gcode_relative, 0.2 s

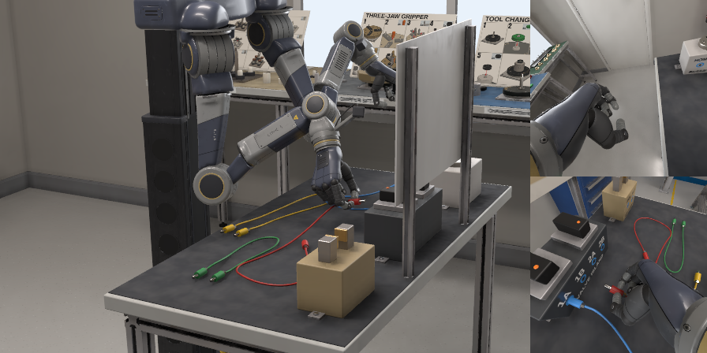R 440 -270 907, 49 14 -86, -13 -96 -23, 1, tips 19 34 106, 18 55 109, 7 44 63, -10 43 56, -22 42 51. L 400 300 1006, 8 -25 -97, -95 -31 0, 10, tips 17 -29 107, 18 -65 108, 6 -43 74, -10 -40 66, -21 -39 59. Base. Camera 906 -2071 1519, -34 90 -28, 94 34 -3

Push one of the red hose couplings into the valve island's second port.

T1 G91 G1 X2.5 Y2.7 Z-2.1 A0.2 B0.1 C-1.7 S0.0
T2 G91 G1 X0.0 Y0.0 Z0.0 A0.0 B0.0 C0.0 S10.3
